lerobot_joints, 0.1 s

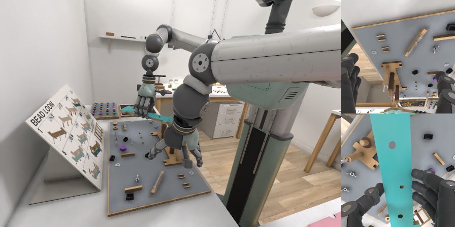R joints 113 49 -117 118 -70 7 116, 484 -232 158, 6 7 -100, 75 65 9, 44, tips 0 -31 145, 23 30 146, 0 30 146, -23 31 146. L joints 100 40 -107 103 -61 23 -44, 499 104 148, -15 -38 -91, 93 -36 0, 126, tips 0 76 145, 23 -74 147, 0 -74 147, -23 -74 147. Torso joints 755. Camera 720 466 456, -43 -82 -37, -90 43 9
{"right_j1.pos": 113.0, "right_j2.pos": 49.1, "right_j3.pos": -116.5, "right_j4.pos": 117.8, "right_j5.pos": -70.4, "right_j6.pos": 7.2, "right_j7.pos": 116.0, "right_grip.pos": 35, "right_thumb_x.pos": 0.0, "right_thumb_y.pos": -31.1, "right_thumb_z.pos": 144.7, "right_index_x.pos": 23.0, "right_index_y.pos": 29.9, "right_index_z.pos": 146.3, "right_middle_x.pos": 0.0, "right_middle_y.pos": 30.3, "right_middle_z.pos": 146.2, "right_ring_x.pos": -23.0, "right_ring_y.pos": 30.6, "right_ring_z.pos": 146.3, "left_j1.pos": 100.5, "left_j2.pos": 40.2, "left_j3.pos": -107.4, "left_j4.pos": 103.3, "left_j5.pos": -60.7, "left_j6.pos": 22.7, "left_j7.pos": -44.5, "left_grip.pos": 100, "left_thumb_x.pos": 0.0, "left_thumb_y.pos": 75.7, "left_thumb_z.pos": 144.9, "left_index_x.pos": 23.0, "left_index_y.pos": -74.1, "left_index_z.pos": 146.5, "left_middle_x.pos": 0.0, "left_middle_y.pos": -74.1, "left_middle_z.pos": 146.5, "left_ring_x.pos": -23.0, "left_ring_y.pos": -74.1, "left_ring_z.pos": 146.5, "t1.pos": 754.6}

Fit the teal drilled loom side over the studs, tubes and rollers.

{"right_j1.pos": 113.0, "right_j2.pos": 48.8, "right_j3.pos": -116.5, "right_j4.pos": 118.0, "right_j5.pos": -70.1, "right_j6.pos": 7.9, "right_j7.pos": 109.6, "right_grip.pos": 23, "right_thumb_x.pos": 0.0, "right_thumb_y.pos": -20.9, "right_thumb_z.pos": 142.5, "right_index_x.pos": 23.0, "right_index_y.pos": 23.9, "right_index_z.pos": 145.2, "right_middle_x.pos": 0.0, "right_middle_y.pos": 24.5, "right_middle_z.pos": 145.2, "right_ring_x.pos": -23.0, "right_ring_y.pos": 24.6, "right_ring_z.pos": 145.2, "left_j1.pos": 100.5, "left_j2.pos": 40.2, "left_j3.pos": -107.4, "left_j4.pos": 103.3, "left_j5.pos": -60.7, "left_j6.pos": 22.7, "left_j7.pos": -44.5, "left_grip.pos": 100, "left_thumb_x.pos": 0.0, "left_thumb_y.pos": 75.8, "left_thumb_z.pos": 144.9, "left_index_x.pos": 23.0, "left_index_y.pos": -74.1, "left_index_z.pos": 146.5, "left_middle_x.pos": 0.0, "left_middle_y.pos": -74.1, "left_middle_z.pos": 146.5, "left_ring_x.pos": -23.0, "left_ring_y.pos": -74.1, "left_ring_z.pos": 146.5, "t1.pos": 754.6}
